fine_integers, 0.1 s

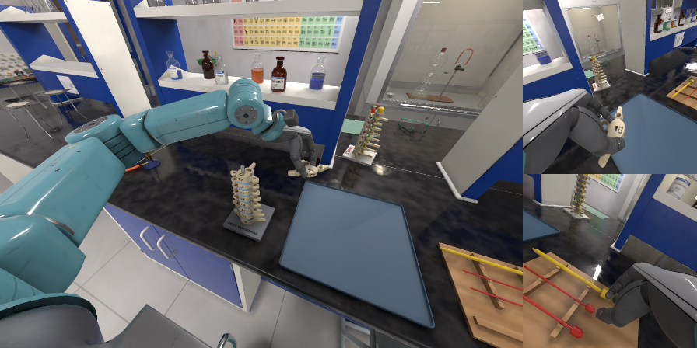R 524 -587 77, 0 26 -97, 100 0 0, 12, tips 15 28 125, 15 66 125, 7 43 74. L 500 63 256, -12 -48 -87, -97 23 0, 20, tips 15 -22 125, 15 -69 126, 7 -44 64. Base. Head 23 40. Camera 129 34 526, 71 30 -64, 40 -92 0
52414,-58728,7734,-20821,-20806,-2811,1190,1516,2772,12475,1500,6593,12547,652,4331,7406,50030,6311,25574,16749,-21233,4374,1993,1504,-2203,12452,1541,-6946,12559,659,-4447,6375,0,0,0,4072,6934

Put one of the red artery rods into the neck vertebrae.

52431,-58726,7732,-20829,-20809,-2795,1181,1534,2782,12476,1480,6598,12543,612,4343,7339,48940,12362,28422,13381,-23049,3521,480,1576,-3357,12239,1668,-5852,12321,660,-4449,6367,-1,2,0,4071,6936
